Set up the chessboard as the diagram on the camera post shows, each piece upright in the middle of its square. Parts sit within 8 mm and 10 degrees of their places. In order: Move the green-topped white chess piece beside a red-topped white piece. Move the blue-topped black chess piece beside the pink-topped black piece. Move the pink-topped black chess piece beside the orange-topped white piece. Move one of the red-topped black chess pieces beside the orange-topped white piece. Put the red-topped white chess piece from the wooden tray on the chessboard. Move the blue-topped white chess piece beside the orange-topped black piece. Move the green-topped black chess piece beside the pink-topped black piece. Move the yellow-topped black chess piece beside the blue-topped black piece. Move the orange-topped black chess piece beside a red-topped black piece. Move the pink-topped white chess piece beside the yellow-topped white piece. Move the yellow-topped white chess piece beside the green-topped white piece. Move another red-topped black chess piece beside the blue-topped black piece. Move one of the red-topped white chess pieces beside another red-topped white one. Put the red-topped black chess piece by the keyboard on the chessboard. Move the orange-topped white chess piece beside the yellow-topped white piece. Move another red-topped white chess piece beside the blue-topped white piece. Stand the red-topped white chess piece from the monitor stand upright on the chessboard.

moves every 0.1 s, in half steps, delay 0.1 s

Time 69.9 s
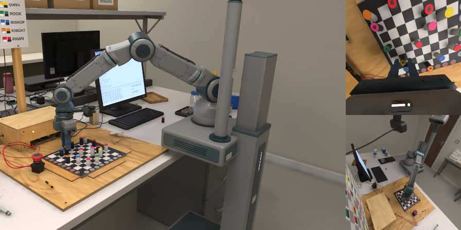C519 R401643552500600500565500424023e475537564

R520476446500520500500
R529490425500528498500
R531500423500530498500
R525512434500526500500
R517514458500516500500
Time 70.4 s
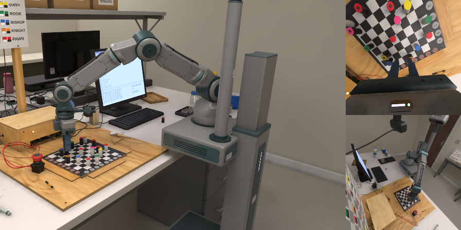C519 R407640536500600500547500412023e480536553

R508508481500508500500
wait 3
R500500500
hold
hold
R500514500
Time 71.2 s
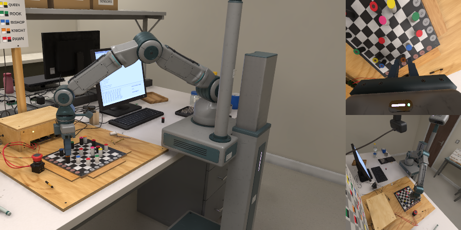C519 R408642533500600500544500410023e481537552

R500528500
R500532500
R500524502
R502512502
hold
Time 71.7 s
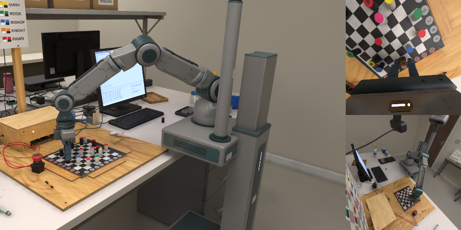C519 R408647534500600501544500410023e479540551

hold
hold
R500500500498500500477
hold
hold
hold
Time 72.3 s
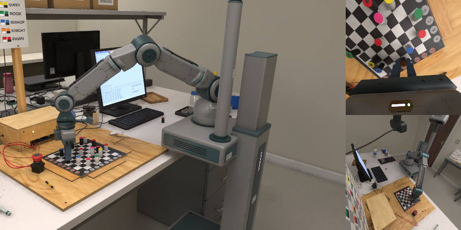C519 R408647533500600500544500410015e479540552

R500492500
R500480500
R500462500
R500448500
R505446513
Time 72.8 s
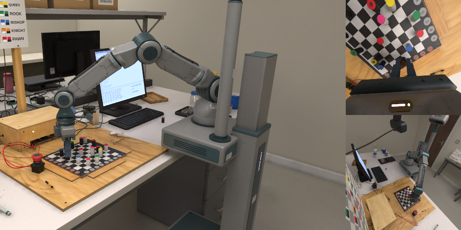C519 R408641533500600500544500410015e481536552

R508454533
R515468562e518458522
R523478583
R528490596
R527500600502500500500
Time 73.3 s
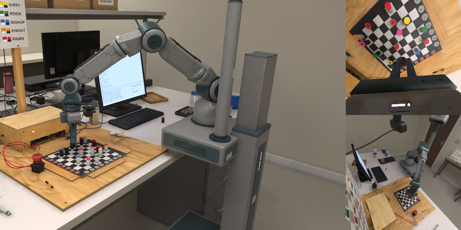C519 R412633549500600499544499410015e485525560

R524512591
R520520573
R515520548
R506512523
hold
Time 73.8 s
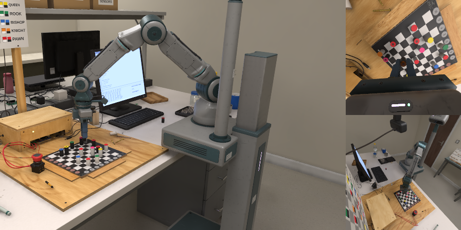C519 R417637565500600500544500410015e484521567

R500500500
hold
hold
R502522500
R502542500
R500550500
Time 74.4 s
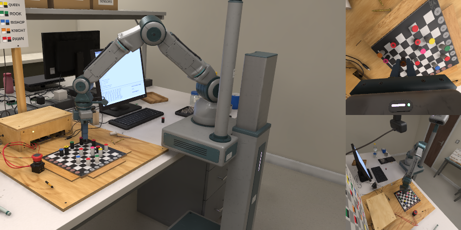C519 R417641565500600500544500410015e483524566

R500540500
R500528500
R502518500
hold
hold
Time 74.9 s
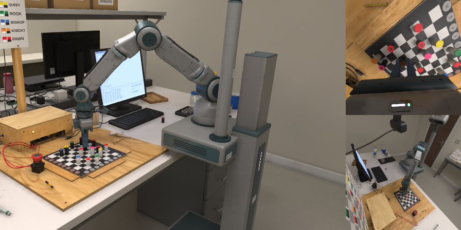C519 R417647565500600500544500410015e480527566

R500502500500500500510
R500502500500500500508
hold
hold
R500496502
R500478502
